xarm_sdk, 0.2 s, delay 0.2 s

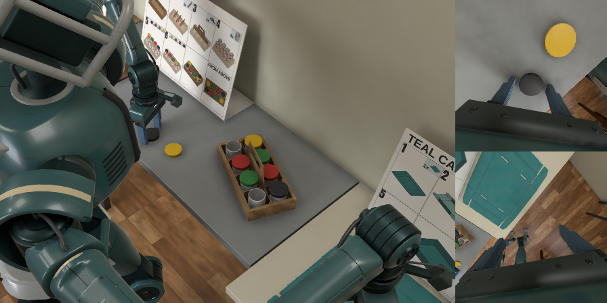R 500 -344 343, 0 0 -100, 0 -100 0, 110. L 149 406 15, 0 0 -100, -50 -87 0, 62. Base. Camera 269 -727 1124, 6 68 -73, 100 -8 1
right.set_servo_cartesian([500.1, -344.2, 343.1, -180.0, 0.0, -0.1])
right.set_gripper_position(850)
left.set_servo_cartesian([149.1, 406.0, 15.5, -179.8, 0.2, -30.1])
left.set_gripper_position(481)
base.move(0.0, 0.0, 0.0)

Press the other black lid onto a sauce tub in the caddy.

left.set_servo_cartesian([149.2, 406.1, 15.3, -179.8, 0.2, -30.1])
left.set_gripper_position(289)
